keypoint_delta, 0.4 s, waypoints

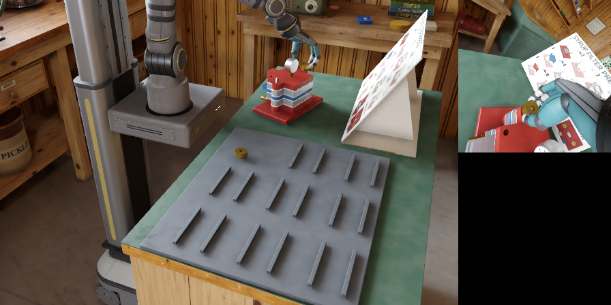R 224 535 1304, 0 100 0, 99 0 11, 23, tips 13 22 104, 20 57 105, 4 58 105. Base. Camera 657, 0 55 84, 100 1 0

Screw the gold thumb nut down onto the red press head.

R501499499515501507486501491t504527489i497482493m500490496
